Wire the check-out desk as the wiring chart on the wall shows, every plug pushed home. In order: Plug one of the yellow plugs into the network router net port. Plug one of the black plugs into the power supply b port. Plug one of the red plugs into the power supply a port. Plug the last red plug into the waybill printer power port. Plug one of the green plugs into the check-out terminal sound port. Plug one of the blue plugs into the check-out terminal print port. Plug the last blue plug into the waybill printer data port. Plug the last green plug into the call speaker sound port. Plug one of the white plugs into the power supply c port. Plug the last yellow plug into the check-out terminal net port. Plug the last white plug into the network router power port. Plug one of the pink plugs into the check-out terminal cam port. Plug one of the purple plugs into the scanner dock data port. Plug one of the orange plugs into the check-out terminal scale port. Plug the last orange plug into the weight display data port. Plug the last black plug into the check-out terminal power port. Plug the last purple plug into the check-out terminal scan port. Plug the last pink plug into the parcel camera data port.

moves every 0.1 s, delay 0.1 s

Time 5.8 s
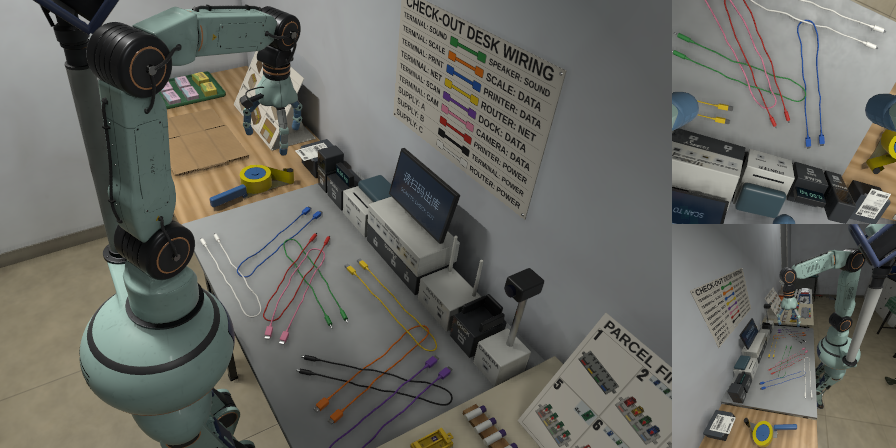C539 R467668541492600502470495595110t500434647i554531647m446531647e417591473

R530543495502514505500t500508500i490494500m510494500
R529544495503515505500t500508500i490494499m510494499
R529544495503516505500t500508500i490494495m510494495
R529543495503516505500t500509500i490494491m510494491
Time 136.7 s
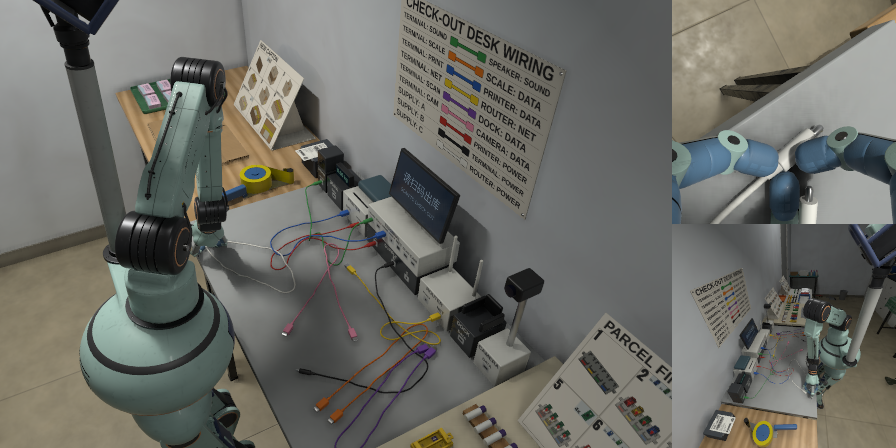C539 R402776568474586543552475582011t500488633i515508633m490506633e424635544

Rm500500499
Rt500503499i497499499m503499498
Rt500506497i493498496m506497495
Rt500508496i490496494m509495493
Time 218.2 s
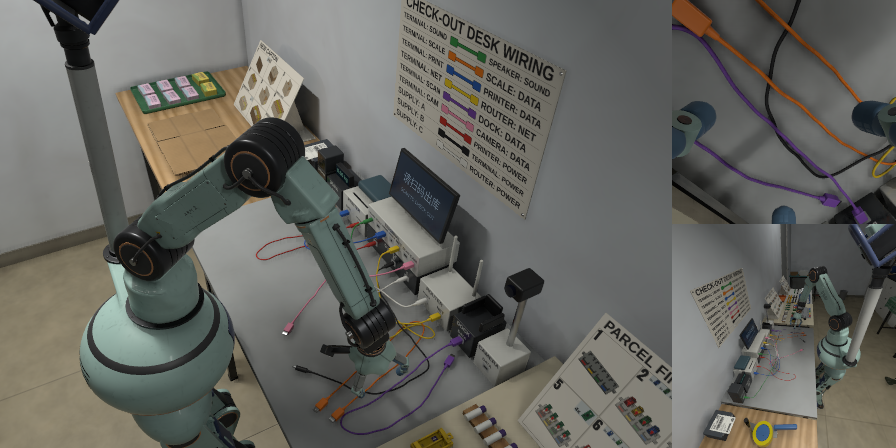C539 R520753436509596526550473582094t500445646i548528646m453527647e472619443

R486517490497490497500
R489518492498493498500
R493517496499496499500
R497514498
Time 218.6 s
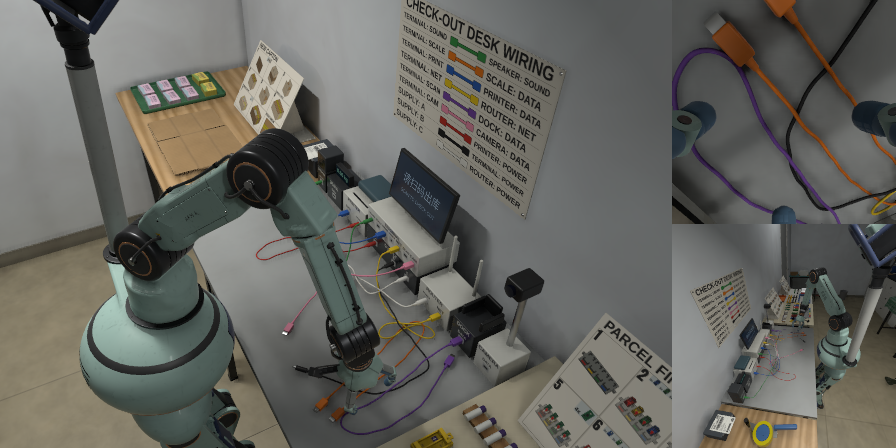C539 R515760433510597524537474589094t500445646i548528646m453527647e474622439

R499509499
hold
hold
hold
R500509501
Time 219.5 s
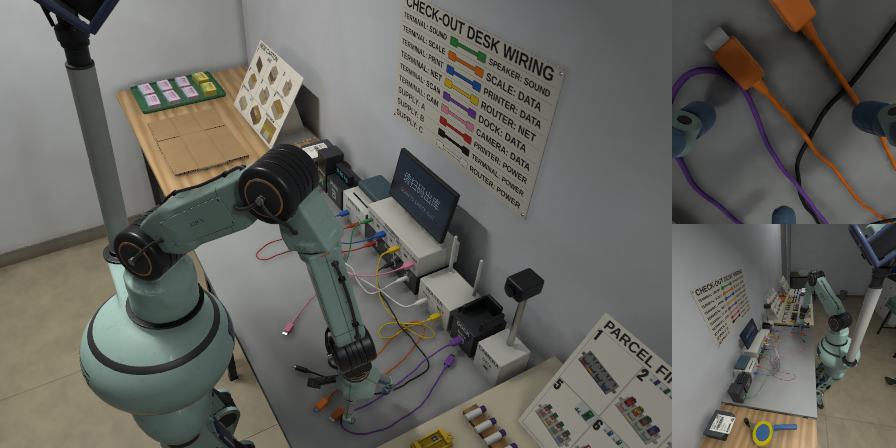C539 R514769432510597524536474589094t500445646i548528646m452527647e478628436

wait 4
R500501500
R500502500
R500500500t500500501
hold
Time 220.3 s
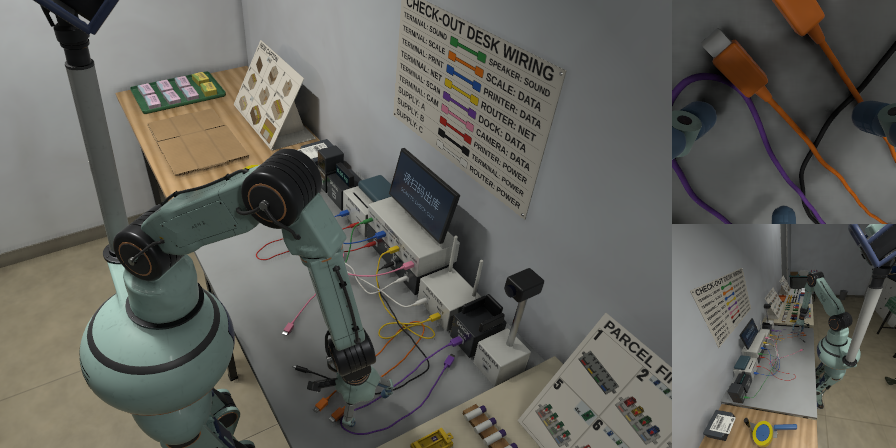C539 R514770432510597523536475590094t500445646i548528646m452527647e479630436

hold
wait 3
R496501495
R491500490
R488500487t500499499
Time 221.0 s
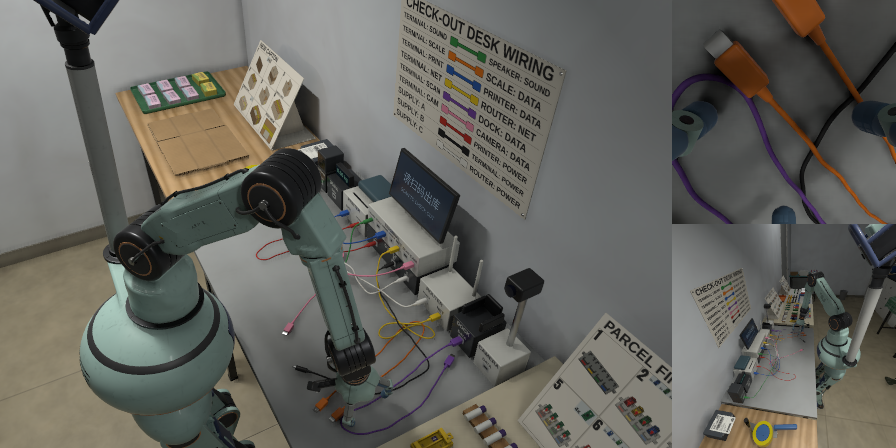C539 R514770431510597524536474590093t500446647i548528646m452527647e478629435

R488500486
R488500485
R488500485t500498500
R488501485
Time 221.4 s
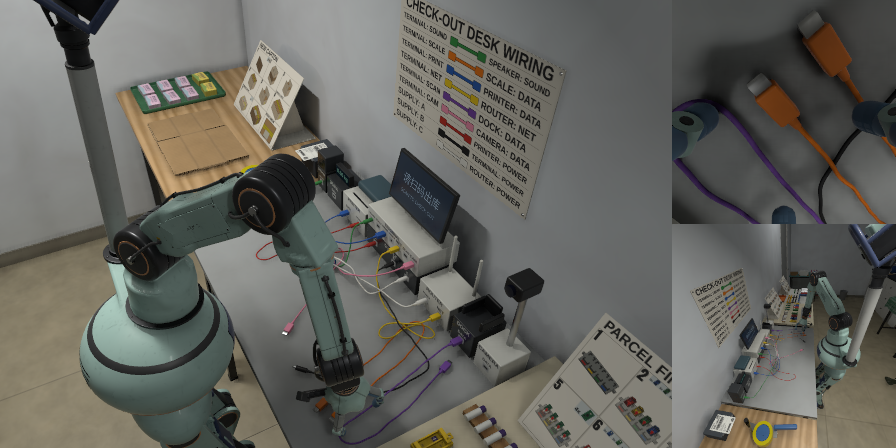C539 R508770425510597524536474589092t500448646i548528646m452527647e476629431

R487501484t500494500
R488501486t500491500
R489499488t500489500
R492492492t500487501
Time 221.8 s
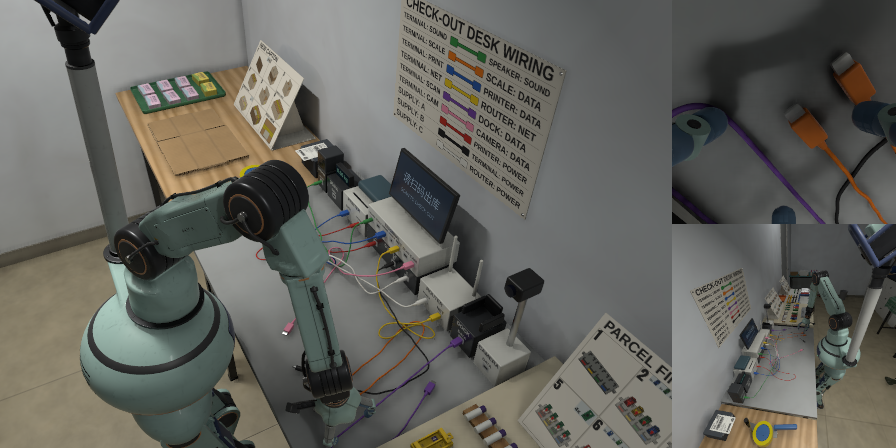C539 R504770419510596524536474590089t500453646i548528646m452527647e473629426

R497485497t500487500
R500483500t500499500
R500486500t500504500
R501492500t500505500
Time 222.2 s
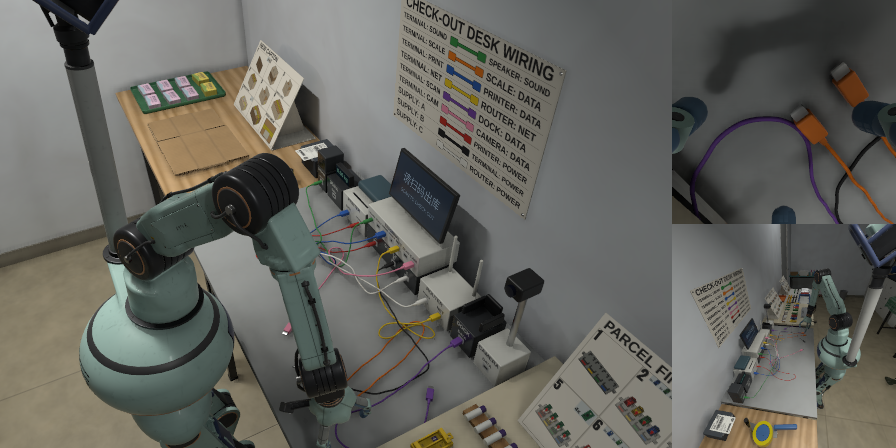C539 R501765417510597524536474589098t500440646i548528646m452527647e469625427

R500498500t500503500
hold
hold
R500490500500498500500t500505500i495497500m505497500
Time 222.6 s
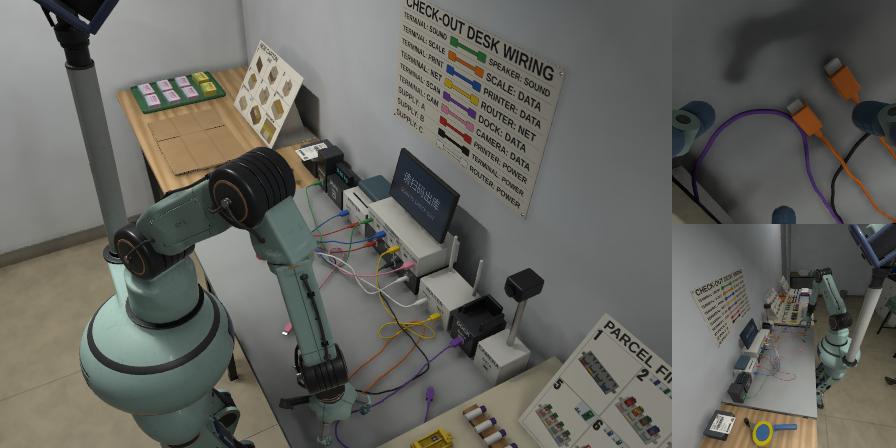C539 R502763417510597524536474589094t500444646i548528646m452527647e468623427

R501481501501495501500t500511500i489494499m510494499
R501480505501491502500t500511500i489494498m510494498
R502485508501486504500t500511495i490494493m511494493
R502488509501483505500t500511490i488493487m512493487
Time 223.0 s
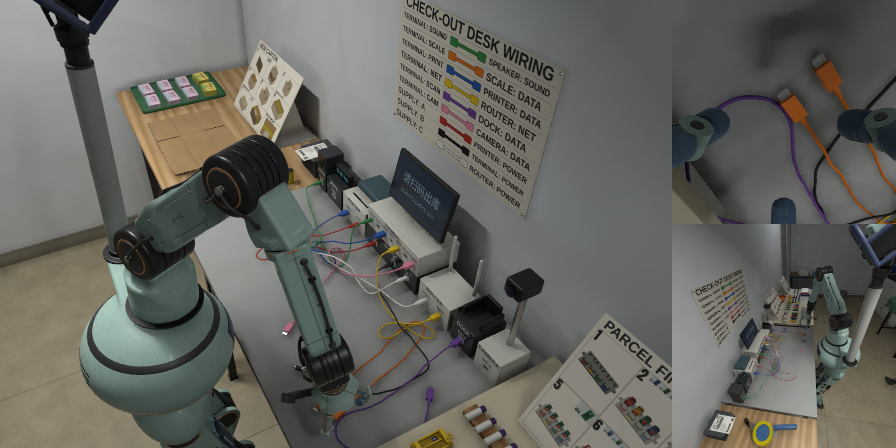C539 R502756419506597526527474593072t500455646i538522645m462522645e466619430

R501490509501483504500t500512487i490494489m510494489
R501491509501483504500t500511491i490494493m509495493
R501492510501483505500t500508496i491495498m509495498
R502494510500483505500i495497499m505497499
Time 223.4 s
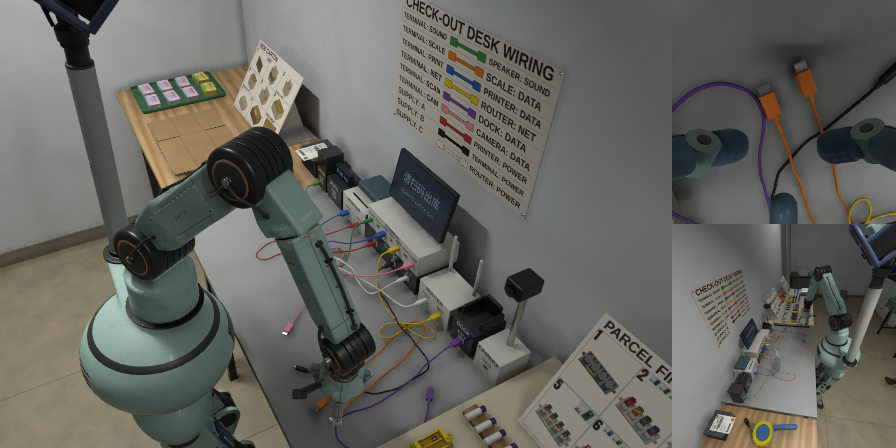C539 R502751423492596526504474596042t500470633i525514633m475514633e467618434

R502495510500483504500t500503500i495497500m505497500
R502495510500482504500t500505500i496498500m504498500
R502497511499482504500i499499500m501499500
R502498511499483505500t500504498i498499498m502499498
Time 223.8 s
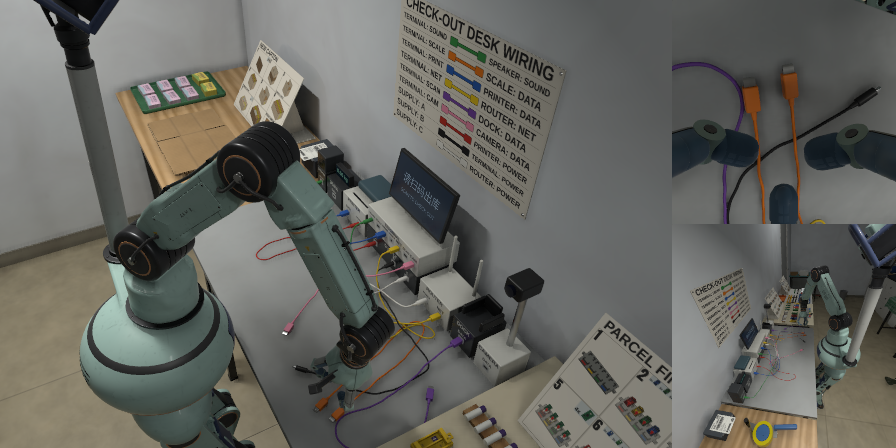C539 R502749427479595522480474594029t500476633i518511633m481511633e470619439

R502499511499483505500t500503500i499499500m501499500
R502501511498483504500t500501499i497498499m504498499
R501502511498483504500t500503498i494496497m507496497
R501503511498483503500t500501499i499499499m502499499
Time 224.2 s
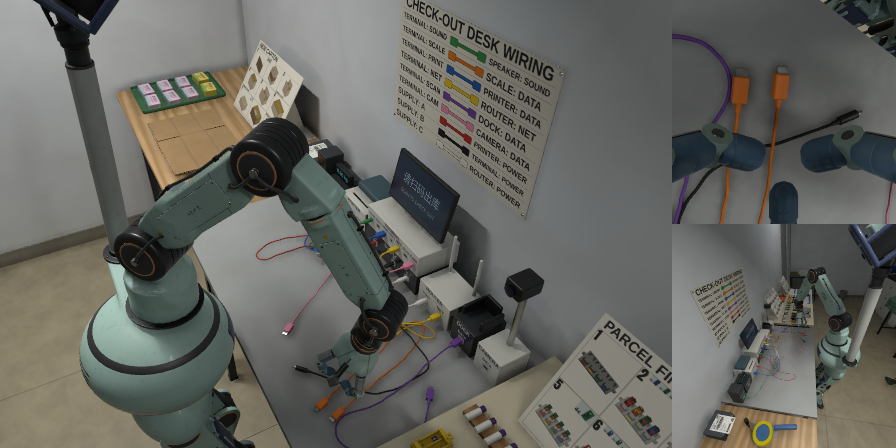C539 R503749432468594513458474587023t500479632i517509632m484509632e474620445

R501504510498483503500t500501501i502501501m498501501
R501505510497483504500
R501506510497483503500t500500501
R501507510497482503500i501501501m499501501
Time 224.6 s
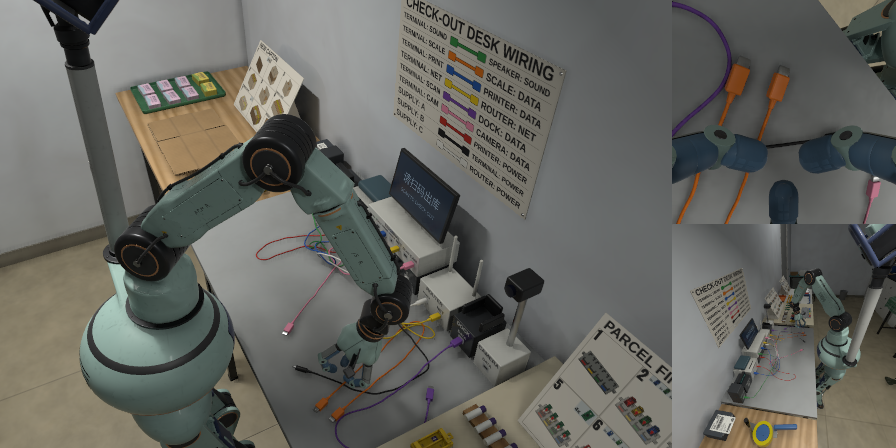C539 R503751436462592500438474574022t500480632i517509632m484509632e477622451

R501507510497483503500
R501508510496483503500
R500509509496483502500
R500510509496483502500
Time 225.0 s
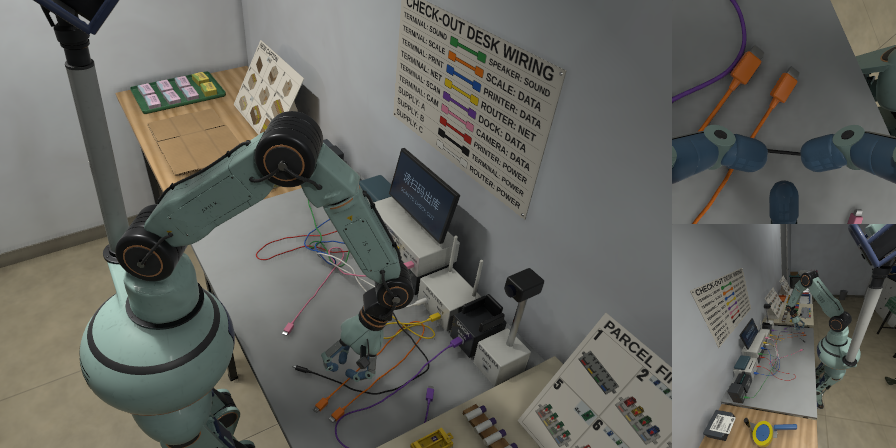C539 R503754440459590485422474557023t500480633i517510632m483510633e481625458

R499511508496483502500
R498512505497484501500
R498512503497486501500
R497512501497488501500
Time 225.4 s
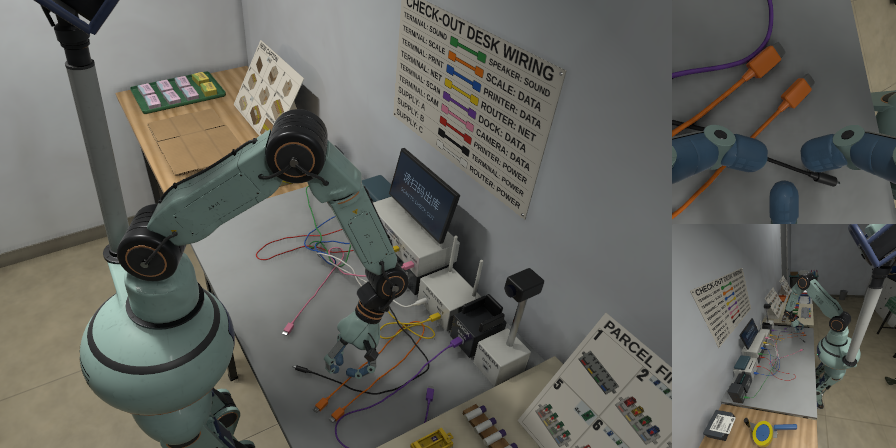C539 R503759442463588470410475537023t500480633i517510632m483510633e483627465

R497512499498491500500
R497512497499495500500
R496511496499498500500
R497507497
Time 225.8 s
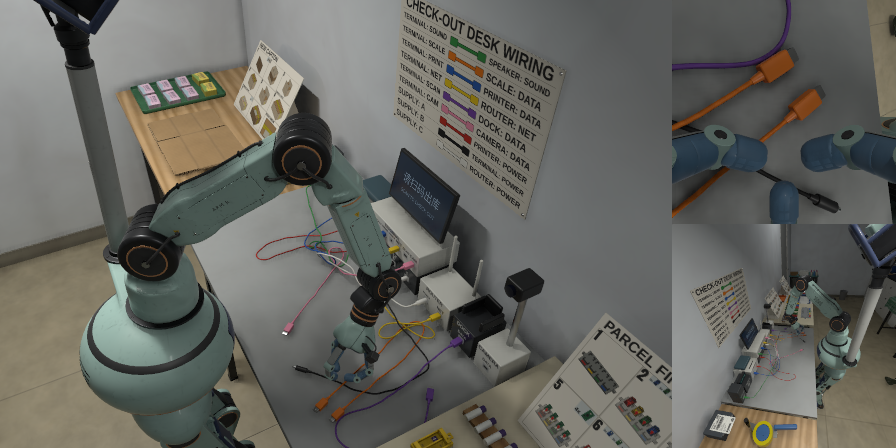C539 R502764442466587464407475527023t500480633i517510632m483510633e486631467

hold
R500500500
hold
R499501499
R493507492
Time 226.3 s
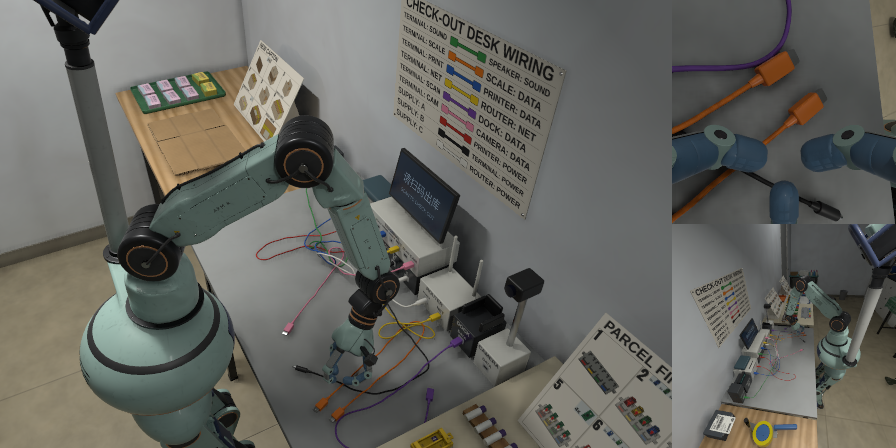C539 R501766441466587463407475527023t500480633i517510632m483510633e487632467

R487514486500499500500
R487517485
R489518488
R493516493
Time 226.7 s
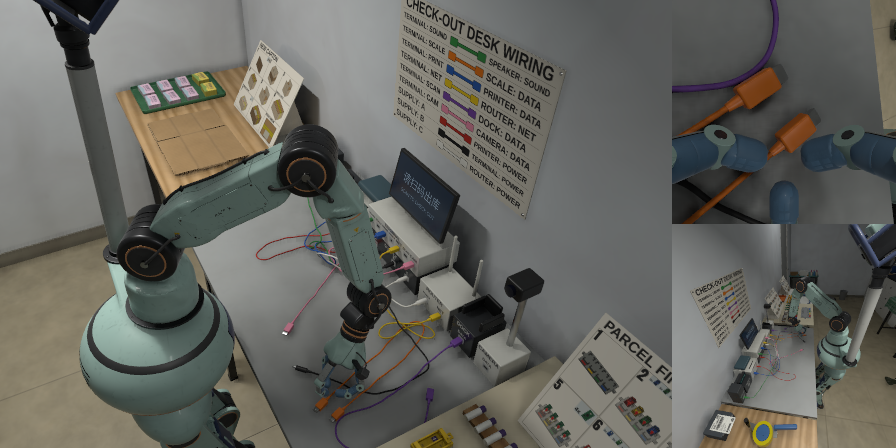C539 R496772435466587463407475526023t500480633i517510632m483510633e488634464

R497512498
R500506499
R500502500
hold
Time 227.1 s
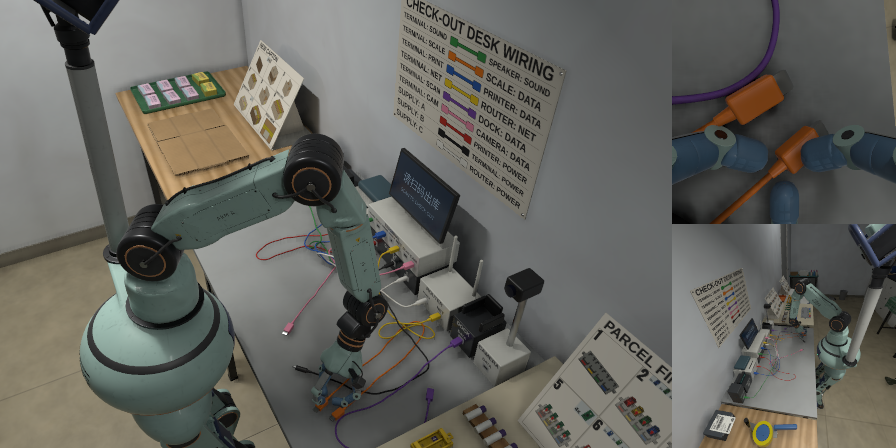C539 R495776434466587463407475526023t500480632i517510632m483510633e491638462

Rm499500500
Rt500505500i496498500m504497500
R500502500
Ri496498500m504497500
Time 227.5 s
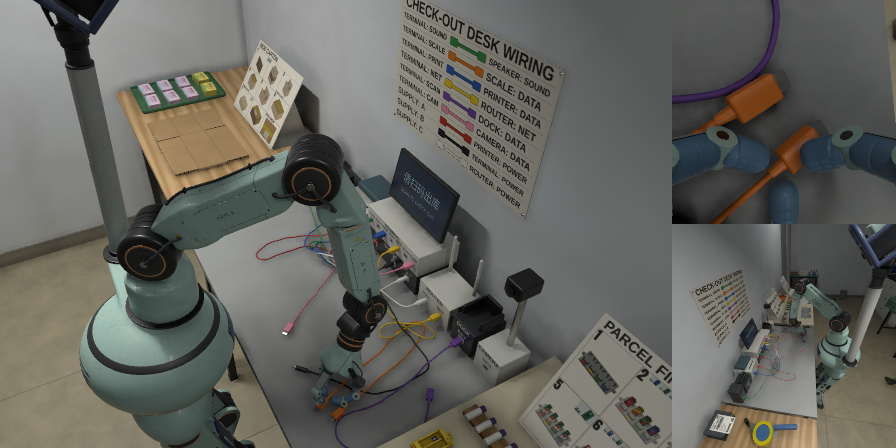C539 R495776434467587463407475526019t500483632i516509633m485509633e491638462

R500503500t500504500i496498500m504497500
Ri500499500m504498500
R500503500t500504500i500500501m504498500
Rt500504500i500500501m500501500
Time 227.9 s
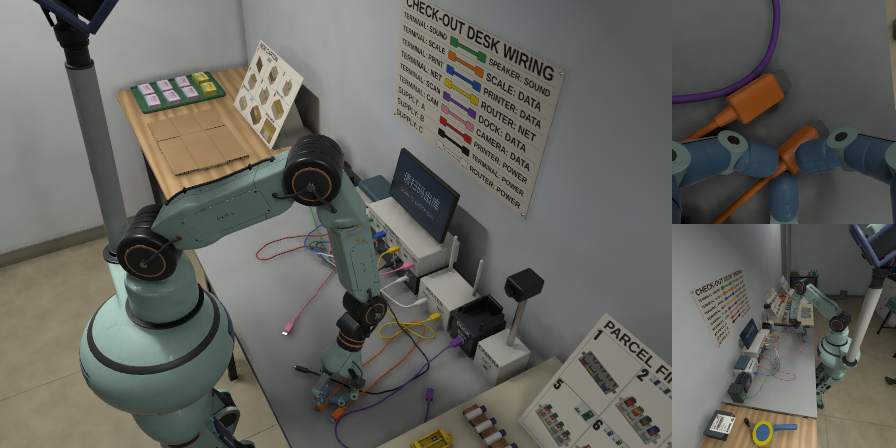C539 R495776434467587463407475526012t500488632i515508632m489506633e491639462

Rt500500499i498499499m502499498
Rt500502498i494497497m504496497
Rm505496497
hold
Ri497498499
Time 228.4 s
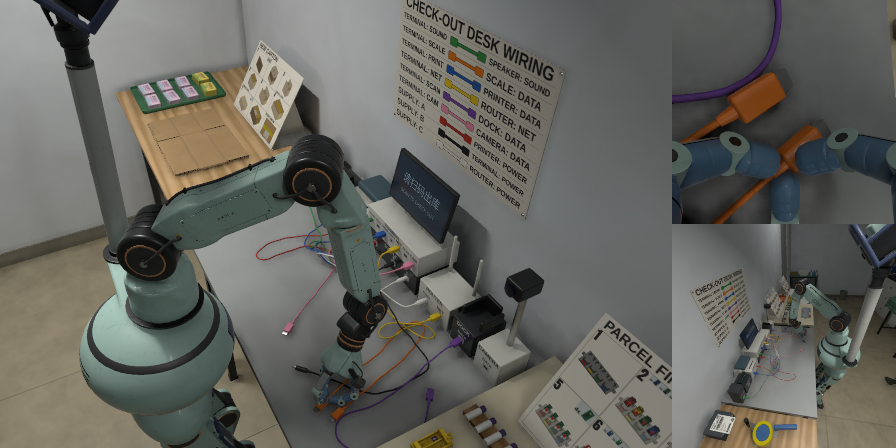C539 R495776435466587463407475526010t500488632i514508631m490507632e491639462

Ri498499500
hold
R500502499
R500499499
R500495499
R500491499t500502499i497498499
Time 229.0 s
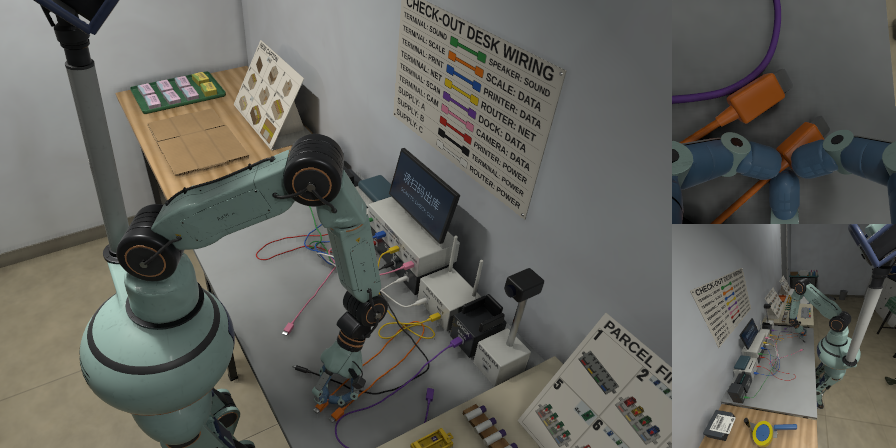C539 R495776434466587463407475526007t500489632i512507631m492505632e491638462

R500488500t500503499i497498499m504497498
R500487500t500504498i496498498m505497496
R499487500m506496496
R500488500t500504498i497498499
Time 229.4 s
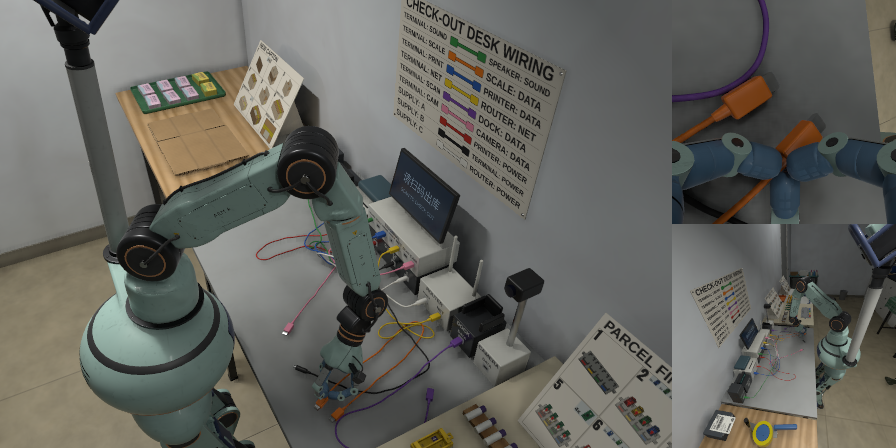C539 R495771434467587463407475526004t500490632i509505629m492506632e488634462

R500490500i499499500m505496497
R500495500t500504498i498499500m506495496
R500498500t500505497
hold
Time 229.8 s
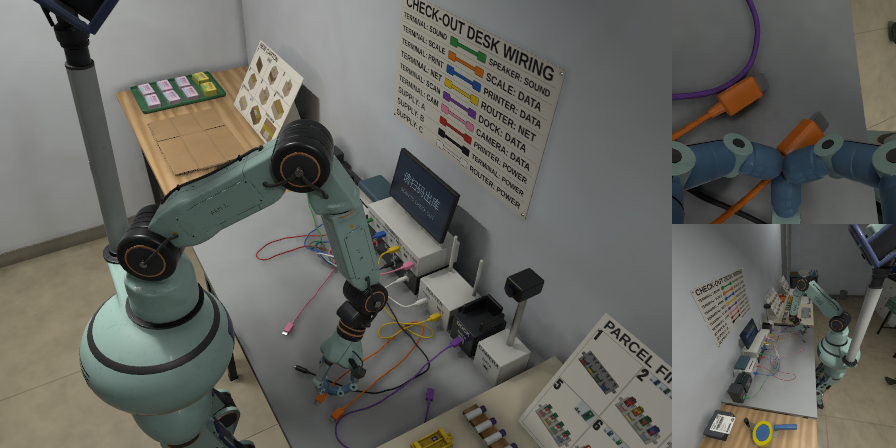C539 R495767434467587463407475526002t500490632i507504629m493506633e486631463

hold
hold
hold
hold
R500493500500502498500
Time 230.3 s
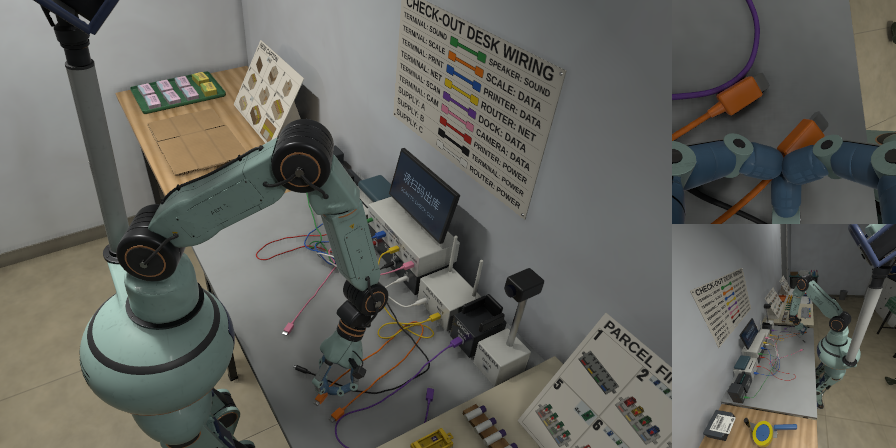C539 R495767434467587463407475526002t500490632i507504629m493506633e486631463

R499485502500505495500
R496480511500509492500
R494480521500512491500
R493483529500513490500
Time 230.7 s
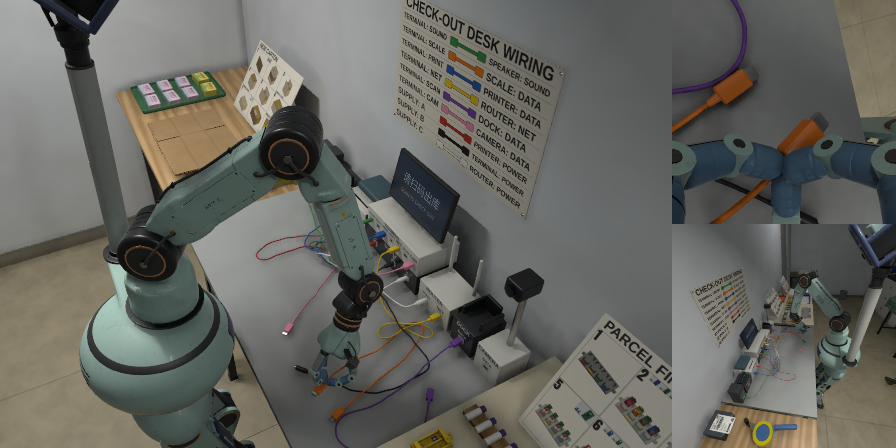C539 R494761438471589466408484536002t500491632i507504629m493506633e481625463

R493487533500514490500t500506497i497499499m507494494
R492489533501516491500t500506496i496498498m508494493
R493492531502517491500t500507495i496498497m509493492
R494494529502517491500
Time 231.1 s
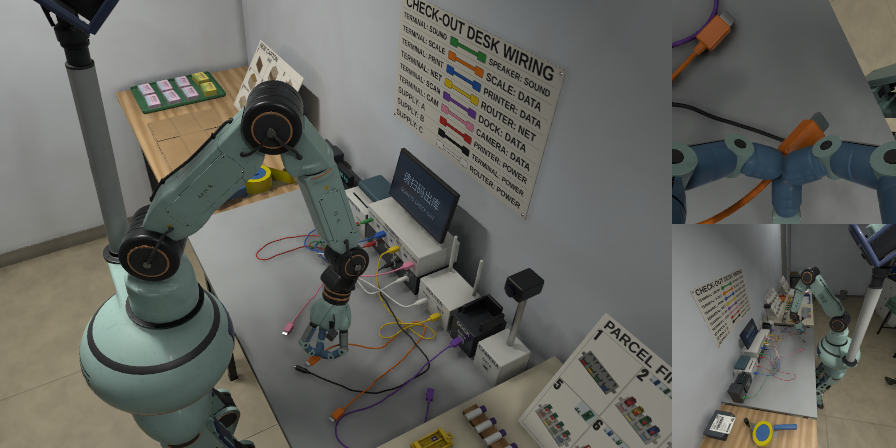C539 R491755452478593472417497555001t500491632i506504629m493506633e473616470

R494495528502516492500
R495496527502516492500
R495496525503517493500
R495497525503517493500t500506497i497498499m508493494
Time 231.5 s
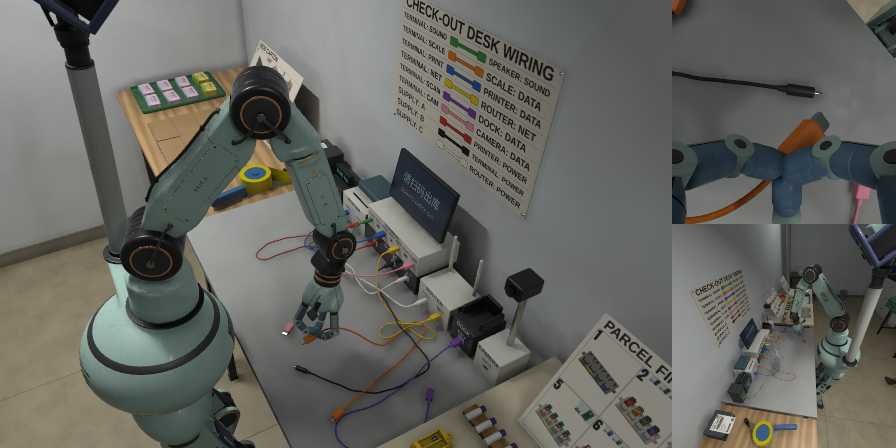C539 R489753465484596479433505574001t500491632i506504629m493506633e468612475

R496497524503517493500t500507496i496498498m509493493
R496498523503517494500t500505497i498499499m507494495
R496498522503517494500t500506496i497498498m508493493
R496498523503518494500i498499499m507494495
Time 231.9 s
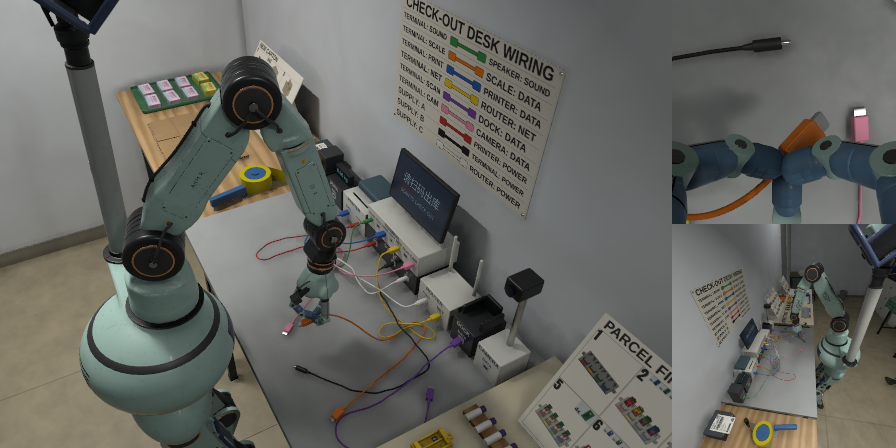C539 R488752475490598486456508589001t500491633i506504630m493506633e463609479

R496498522503517495500m507494494
R497499522504517495500
R497499523504518495500
R496499522504518496500
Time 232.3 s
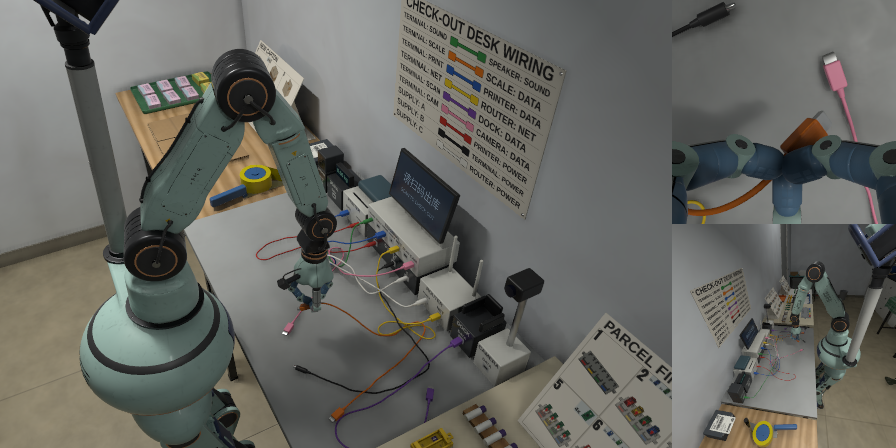C539 R486751486495600493482506598001t500492633i506504630m493506633e460607482

R496499521504517496500
R497499522504517496500
R496498522504518496500
R496498522505518496500
